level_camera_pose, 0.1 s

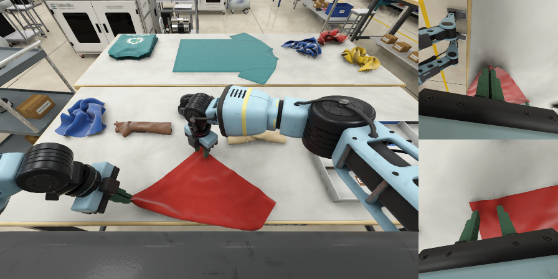R -28 516 345, 0 100 -1, 76 0 -65, 34. L -238 470 154, 30 95 4, 2 -4 100, 2. Base. Head 0 52. Camera 1359, 0 79 62, 100 0 0
R493629336500600499576500435034 L440618288530595504502496600002 B500500500 E500500

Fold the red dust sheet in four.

R493630336500600499576500435034 L440618288530595504502496600000
